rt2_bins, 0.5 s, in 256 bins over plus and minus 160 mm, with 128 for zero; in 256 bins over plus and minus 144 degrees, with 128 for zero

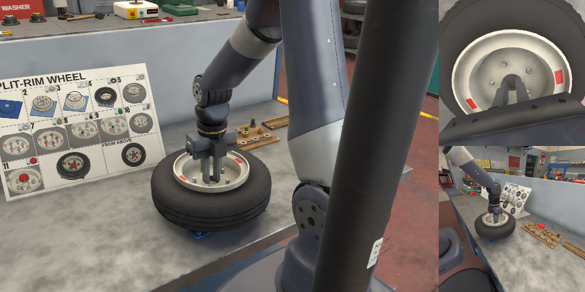R 422 -1 79, 0 0 -100, -9 -100 0, 18. Base. Camera -207 404 573, 73 -49 -48, -55 -83 2

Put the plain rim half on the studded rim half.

0 127 128 122 128 128 128 194 128 128 128
